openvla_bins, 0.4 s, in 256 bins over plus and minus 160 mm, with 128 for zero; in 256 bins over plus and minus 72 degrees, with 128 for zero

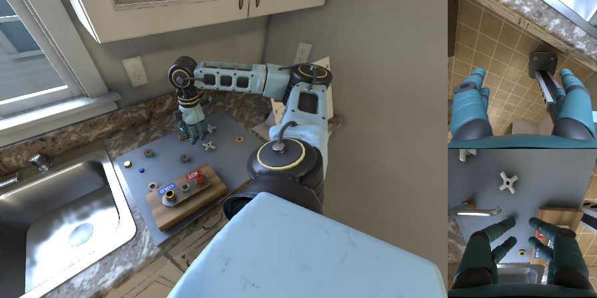R -102 -44 607, 0 69 72, 62 56 -54, 20, tips 18 -18 131, 19 18 131, -19 18 131, -19 -18 131. L -412 330 16, 0 68 73, 45 -65 61, 112, tips 19 66 131, 19 -66 131, -19 -66 131, -19 66 131. Base. Head -63 47. Camera 566, 0 -68 -73

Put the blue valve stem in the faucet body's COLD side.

127 78 199 128 103 102 44 128 128 128 128 128 128 128 128 128 128 128 128 128 128 128 128 128 128 255 128 128 128 128 128 128 128 128 128 128 128 128 128 128 128 128 128
